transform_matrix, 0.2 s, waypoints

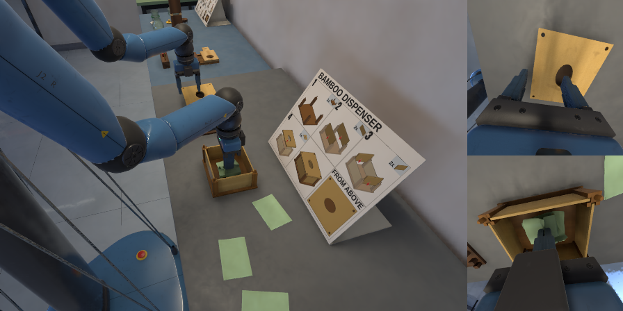R 457 28 46, -1 -1 -100, -8 -100 1, 2. L 447 496 56, 0 0 -100, 100 -6 0, 68. Base. Camera 262 -542 657, 25 68 -69, 94 -35 0
right matrix: 0.997 -0.083 -0.007 0.457 -0.083 -0.997 -0.006 0.028 -0.006 0.007 -1.000 0.046; gripper: 0.002
left matrix: 0.055 0.998 -0.001 0.447 0.998 -0.055 -0.002 0.496 -0.002 -0.001 -1.000 0.056; gripper: 0.068
base: 0.000 0.000 0.000

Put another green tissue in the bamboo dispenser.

right matrix: 0.997 -0.073 -0.004 0.457 -0.073 -0.997 0.000 0.028 -0.004 0.000 -1.000 0.030; gripper: 0.000
left matrix: 0.054 0.999 0.000 0.447 0.999 -0.054 0.000 0.496 0.000 0.000 -1.000 0.056
